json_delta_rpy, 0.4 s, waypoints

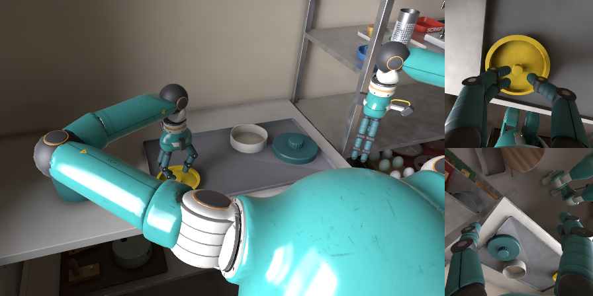R 378 -250 986, 0 0 -100, -76 64 0, 126, tips 0 -75 146, 12 74 147, -12 74 147. L 479 246 871, 0 0 -100, 34 -94 0, 26, tips 0 22 145, 12 -21 147, -12 -21 147. Base. Camera -294 301 1534, 78 -18 -60, -21 -98 2

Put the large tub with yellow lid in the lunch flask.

{"right": {"position": {"x": 0.0, "y": -0.1, "z": -0.1}}, "left": {"position": {"x": 1.1, "y": 0.6, "z": -26.3}, "rotation": {"roll": 0.0, "pitch": -0.1, "yaw": 0.0}, "thumb": {"thumb_x": 0.0, "thumb_y": 0.6, "thumb_z": 0.8}, "index": {"index_x": 0.0, "index_y": -0.4, "index_z": 0.3}, "middle": {"middle_x": 0.0, "middle_y": 0.1, "middle_z": -0.1}}}
